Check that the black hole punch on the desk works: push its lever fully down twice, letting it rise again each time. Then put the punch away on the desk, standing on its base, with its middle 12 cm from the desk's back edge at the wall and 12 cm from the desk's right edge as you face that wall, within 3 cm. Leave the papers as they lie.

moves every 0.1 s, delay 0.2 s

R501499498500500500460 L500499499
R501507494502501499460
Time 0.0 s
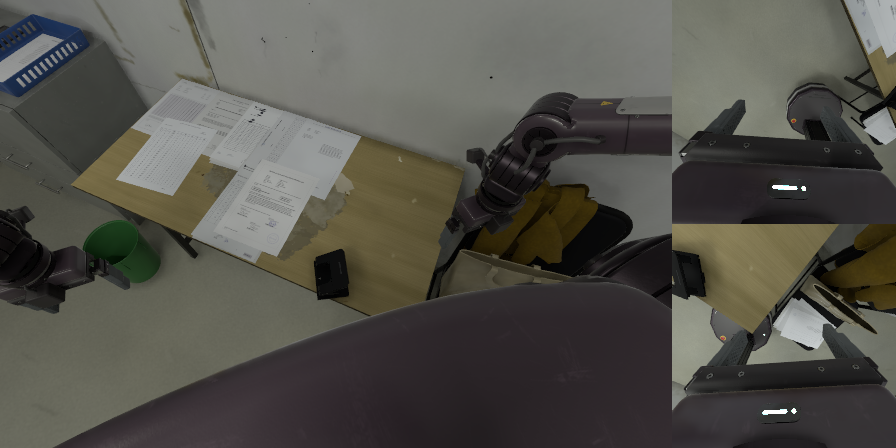C561 R570652328500600500593500536110e618539290 L390645295500600500593500536110e373563225

R501519487505502497460
R497531479508503495460
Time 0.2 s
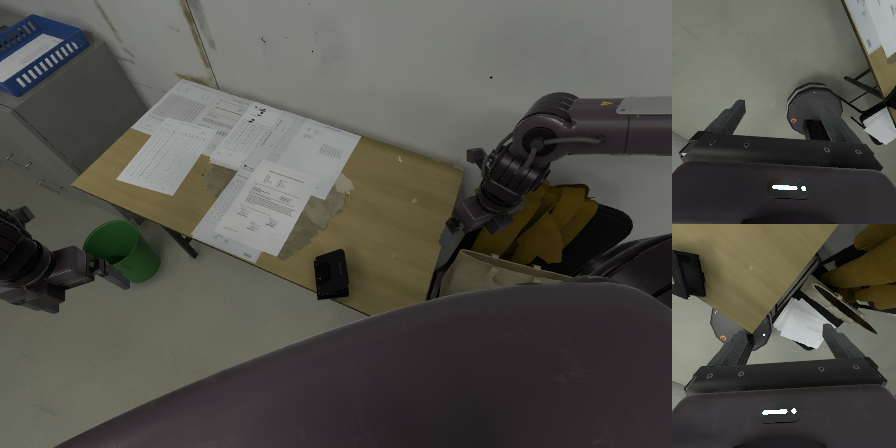C561 R570653328501600501594499535106e618540290 L390645295500600500593500536110e373563225

R492540474511504493460
R484542472513505492460
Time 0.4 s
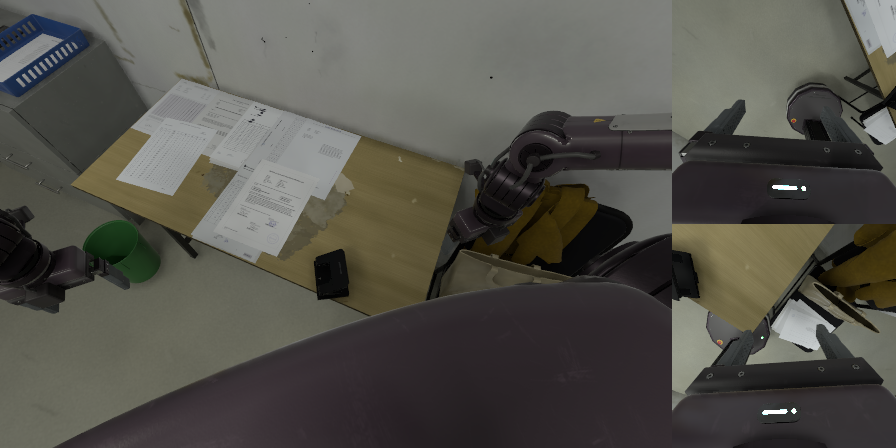C561 R570658325503600505594495534084e619542290 L390645295500600500593500536110e373563225

R473539474513505492460e492585468
R461532480513505491460e479583472
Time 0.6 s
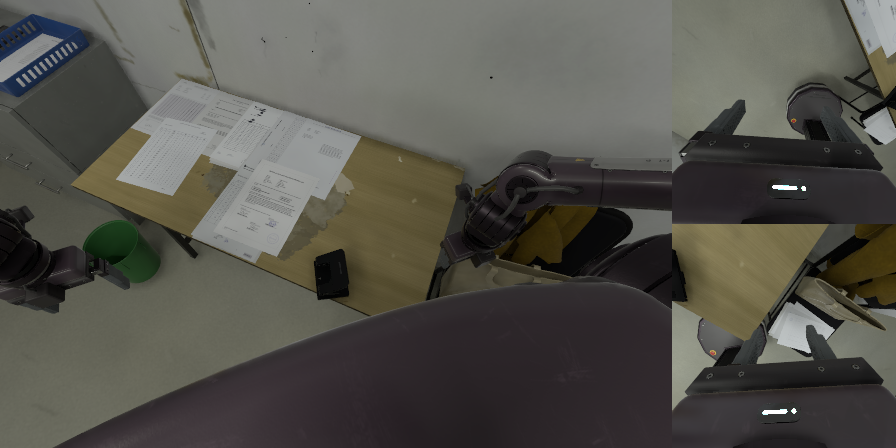C561 R567667319509599513595487530056e620554286 L390645295500600500593500536110e373562225

R451523487513505491466
R445513492512505492500
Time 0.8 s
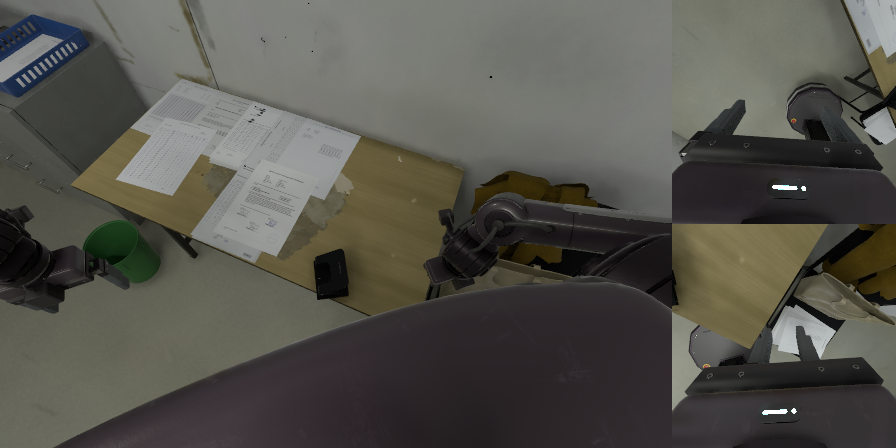C561 R560675315516596522595479524027e619572279 L390644295500600500593500536110e372562226

R444505498512504492500 L500501499
R443499503510503494500
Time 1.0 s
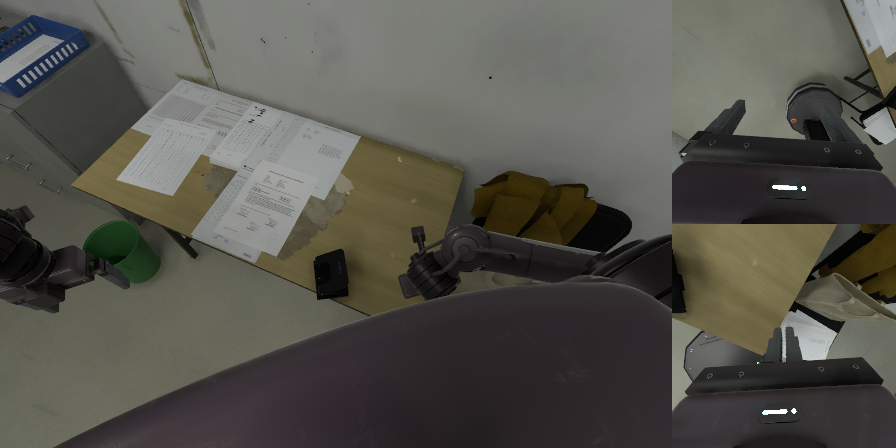C561 R549680312523593530594470518000e612589275 L390645295500600500593500536110e373563226

R443495506
R443493508 L501499499
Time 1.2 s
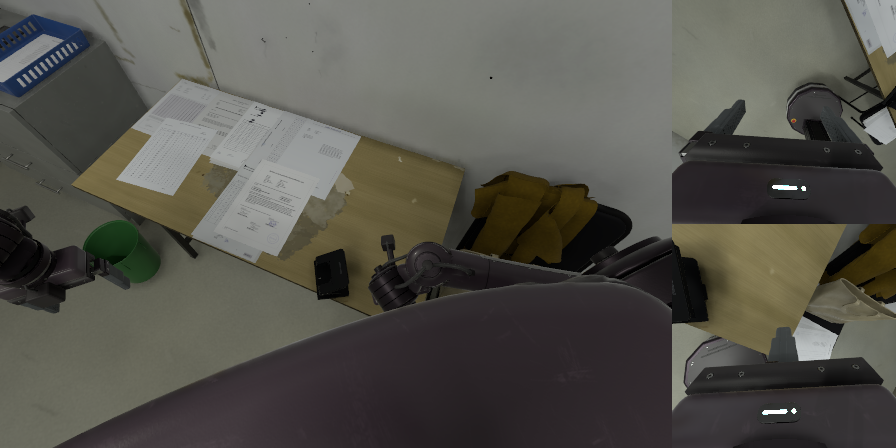C561 R537681312530588536592464513000e603601275 L390645295500600500593500536110e373563226

R443491510
R448492512
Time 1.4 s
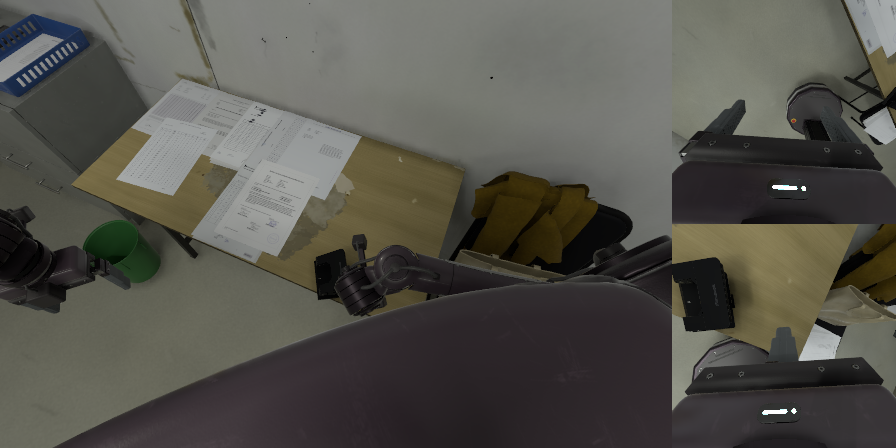C561 R524680314531587538592462511000e592609275 L390645295500600500593500536110e373563226

R457495513
R471500513
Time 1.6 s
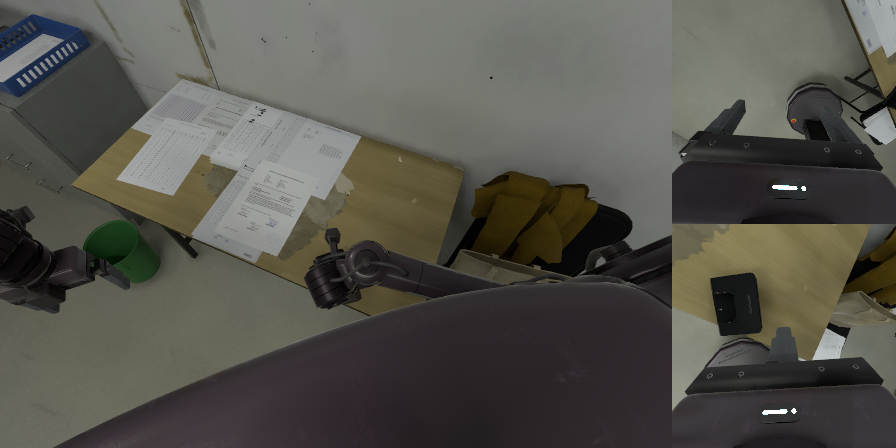C561 R512678317531587538592462511000e581615276 L390645295500600500593500536110e373563226

R485506511
R495506507
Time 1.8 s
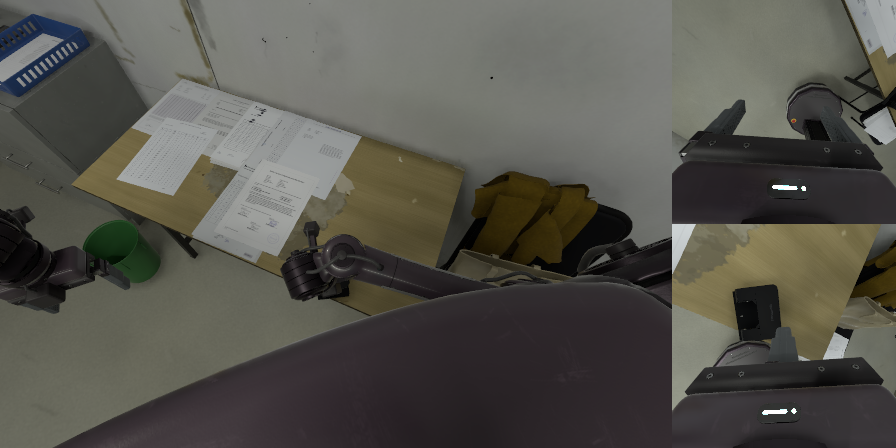C561 R503677320531587538592462511000e572618278 L390645295500600500593500536110e373563226

R500502503
hold
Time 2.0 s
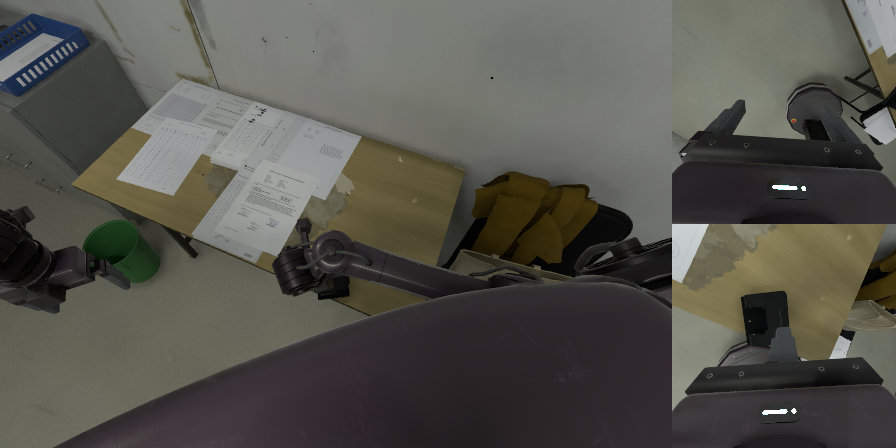C561 R501679322531587538592462511000e568619280 L390645295500600500593500536110e374563225

hold
R501500499
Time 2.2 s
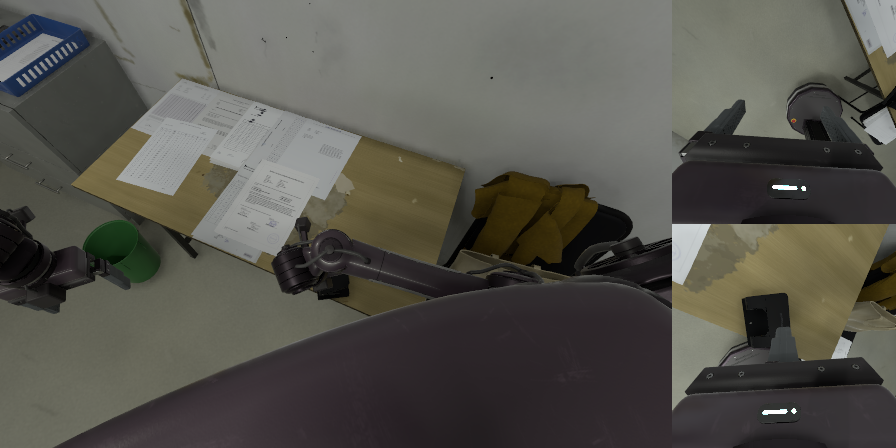C561 R500679323531587538592462511000e567618281 L390645295500600500593500536110e373563225

hold
hold
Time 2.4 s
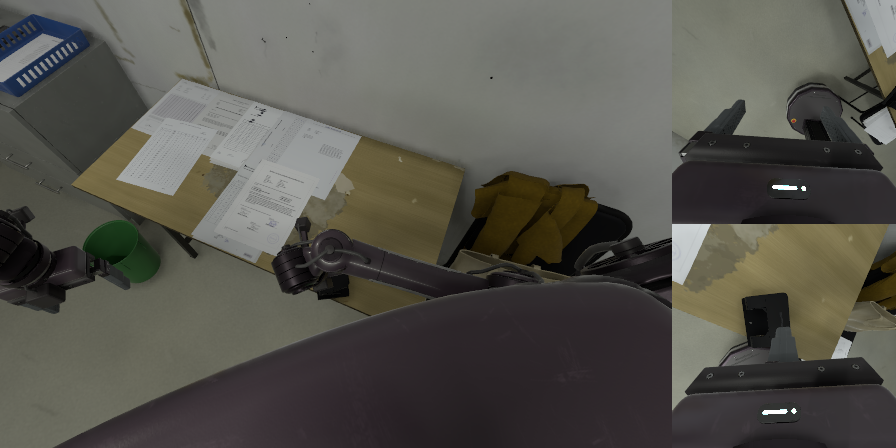C561 R500679323531587538592462511000e567618281 L390645295500600500593500536110e373563225

R503500499
hold
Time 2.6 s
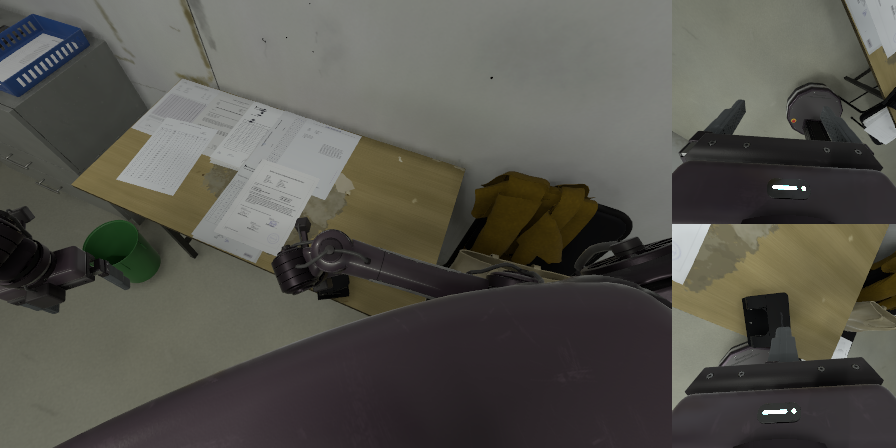C561 R500679323531587538592462511000e567618281 L390645295500600500593500536110e373563225

hold
hold
